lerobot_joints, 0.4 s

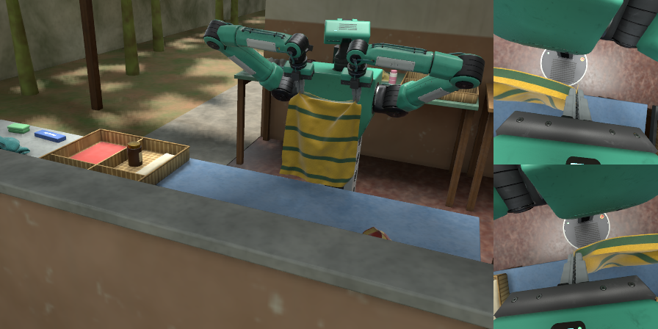R joints 137 37 -99 121 156 -92 81, 289 -111 390, -42 0 -91, 1 100 0, 3. L joints 129 38 -90 122 154 -96 87, 289 115 389, -43 0 -90, 1 100 0, 3. Torso joints 556. Base. Camera 2096 425 903, -84 -35 -41, -40 92 2
{"right_j1.pos": 137.0, "right_j2.pos": 36.5, "right_j3.pos": -98.9, "right_j4.pos": 121.2, "right_j5.pos": 156.4, "right_j6.pos": -92.2, "right_j7.pos": 81.4, "right_grip.pos": 2, "left_j1.pos": 128.9, "left_j2.pos": 38.3, "left_j3.pos": -90.4, "left_j4.pos": 121.7, "left_j5.pos": 153.7, "left_j6.pos": -95.9, "left_j7.pos": 86.5, "left_grip.pos": 2, "t1.pos": 555.6, "forward.pos": 0.0, "left.pos": 0.0, "turn_left.pos": 0.0}

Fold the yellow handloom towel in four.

{"right_j1.pos": 136.8, "right_j2.pos": 35.7, "right_j3.pos": -99.0, "right_j4.pos": 120.7, "right_j5.pos": 156.4, "right_j6.pos": -92.1, "right_j7.pos": 81.5, "right_grip.pos": 3, "left_j1.pos": 128.7, "left_j2.pos": 39.1, "left_j3.pos": -90.4, "left_j4.pos": 121.8, "left_j5.pos": 153.5, "left_j6.pos": -96.1, "left_j7.pos": 86.1, "left_grip.pos": 3, "t1.pos": 555.5, "forward.pos": -14.6, "left.pos": -54.7, "turn_left.pos": -0.2}
